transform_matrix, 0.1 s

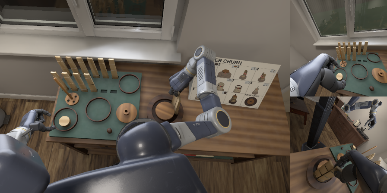R 300 -508 261, -2 1 -100, -9 100 2, 5, tips 15 36 124, 23 55 126, 6 56 125, -10 43 56, -22 42 51. L 399 60 366, 0 -42 -91, -100 0 0, 29, tips 15 -16 124, 15 -77 126, 6 -43 74, -10 -40 66, -21 -39 59. Base. Camera 9 -177 1195, 34 -18 -92, -46 -89 0
right matrix: -0.996 -0.086 -0.024 0.300 -0.086 0.996 0.014 -0.508 0.023 0.016 -1.000 0.261; gripper: 0.005; thumb: 0.015 0.036 0.124; index: 0.023 0.055 0.126; middle: 0.006 0.056 0.125; ring: -0.010 0.043 0.056; little: -0.022 0.042 0.051
left matrix: -0.003 -1.000 -0.003 0.399 -0.907 0.004 -0.420 0.060 0.420 0.002 -0.907 0.366; gripper: 0.029; thumb: 0.015 -0.016 0.124; index: 0.015 -0.077 0.126; middle: 0.006 -0.043 0.074; ring: -0.010 -0.040 0.066; little: -0.021 -0.039 0.059
base: 0.000 0.000 0.000

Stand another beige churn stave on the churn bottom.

right matrix: -0.999 -0.031 -0.025 0.297 -0.031 0.999 0.015 -0.510 0.024 0.016 -1.000 0.254; gripper: 0.000; thumb: 0.017 0.059 0.115; index: 0.021 0.042 0.121; middle: 0.005 0.046 0.120; little: -0.021 0.041 0.051
left matrix: -0.002 -1.000 -0.003 0.399 -0.908 0.004 -0.420 0.060 0.420 0.002 -0.908 0.366; middle: 0.006 -0.043 0.075; little: -0.021 -0.039 0.060
